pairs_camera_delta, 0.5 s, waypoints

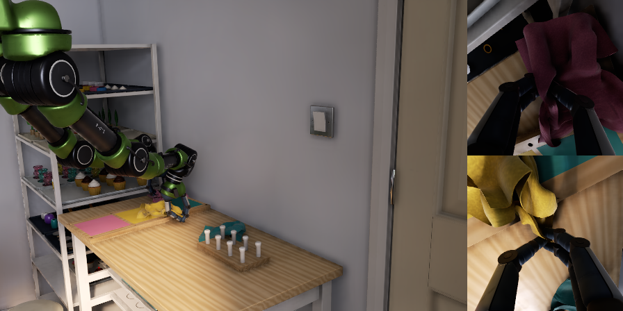R -195 229 1708, 21 92 34, 90 -32 31, 0, tips 0 -5 145, 12 4 147, -12 3 147. L -336 168 2015, -8 93 35, 100 6 6, 0, tips 0 7 145, 12 -4 146, -12 -4 146. Base. Camera 1383, -3 -98 -21

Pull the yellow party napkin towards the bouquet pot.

R: position x=+10 y=+2 z=-12 rotation rx=-0.1 ry=+0.1 rz=+0.0 thumb thumb_x=+0 thumb_y=+32 thumb_z=-23 index index_x=+0 index_y=-28 index_z=-17 middle middle_x=+0 middle_y=-26 middle_z=-16 | L: position x=+0 y=+1 z=+1 rotation rx=-0.2 ry=-0.1 rz=+0.0 thumb thumb_x=+0 thumb_y=-17 thumb_z=-8 index index_x=+0 index_y=+11 index_z=-5 middle middle_x=+0 middle_y=+12 middle_z=-6 | base forward=+0 left=+0 turn_left=-0.1
